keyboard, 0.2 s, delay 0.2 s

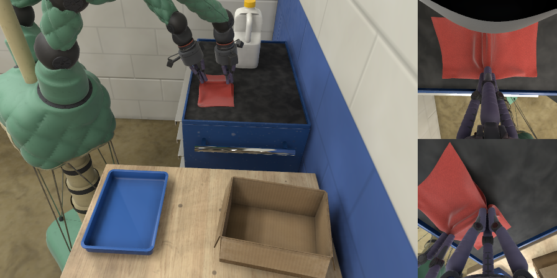R 84 666 1086, 14 99 2, 99 -14 -7, 5. L -20 666 1092, 38 93 0, 40 -16 -90, 5. Camera 1677, 0 67 74, 100 0 0

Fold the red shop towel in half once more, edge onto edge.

R> d5 r29 w26 i6 x5 L> d5 r30 w25 i6 x1
